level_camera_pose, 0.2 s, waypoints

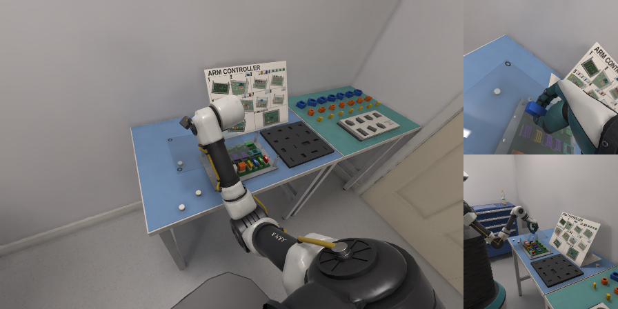R -42 454 474, -1 100 0, -37 0 93, 16, tips 13 29 124, 21 59 126, 5 60 126, -10 43 56, -22 42 51. Base. Head -36 40. Camera 574, 7 73 68, 100 -9 0
R489613368499600500463500593016t500500500i500500500m500500500r500500500l500500500 B500500500 E500500

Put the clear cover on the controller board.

R496613369499600500463500593000t503536483i498477489m500484492l501499501
